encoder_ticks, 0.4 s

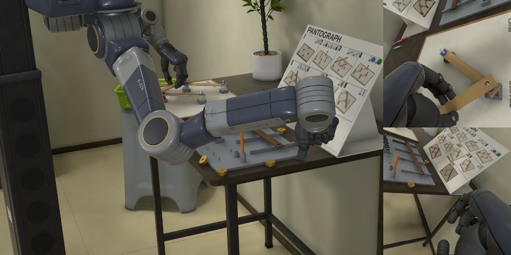R joints 87 59 -43 58 93 -109 -73, 359 -522 134, 6 30 -95, 70 67 26, 16, tips 18 25 107, 17 68 108, 6 43 74, -10 40 66, -22 39 60. L joints 74 80 -98 68 121 -67 -77, 478 394 61, -1 -1 -100, -48 88 0, 14, tips 14 -32 124, 23 -61 125, 6 -61 125, -10 -43 56, -22 -42 51. Torso joints 503. Base. Camera -366 -1539 629, 40 86 -33, 90 -44 -6
3033,2722,1553,2709,3106,804,1213,16,18,25,107,17,68,108,6,43,74,-10,40,66,-22,39,60,2891,2960,930,2827,3423,1285,1171,14,14,-32,124,23,-61,125,6,-61,125,-10,-43,56,-22,-42,51,503,0,0,2048

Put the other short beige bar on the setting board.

3033,2722,1553,2709,3106,804,1213,16,18,25,107,17,68,108,6,43,74,-10,40,65,-21,39,60,2890,2954,929,2823,3420,1290,1172,0,17,-58,113,21,-47,120,5,-47,119,-10,-43,56,-22,-42,51,503,0,0,2048
